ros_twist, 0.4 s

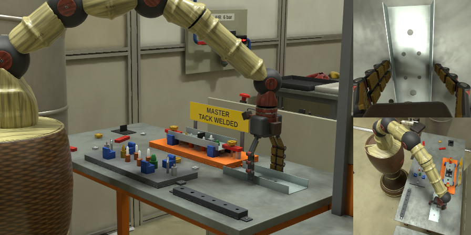R 725 -270 20, -1 0 -100, -98 -22 0, 104. Base. Camera -264 -1592 530, 45 87 -20, 89 -46 0

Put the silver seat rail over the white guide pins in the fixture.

twist: {linear: {x: -0.003, y: -0.002, z: -0.010}, angular: {x: 0.00, y: 0.00, z: 0.00}}
gripper: {position: 0.104}
cmd_vel: {linear: {x: 0.000, y: 0.000}, angular: {z: 0.000}}
